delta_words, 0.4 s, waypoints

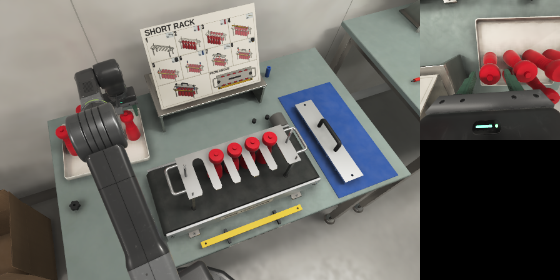R -297 934 643, 1 100 0, -94 1 -35, 64. Base. Camera 1082, 1 87 50, 100 -1 0

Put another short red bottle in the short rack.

R right 1 tipaway 0 close 51 B500500500
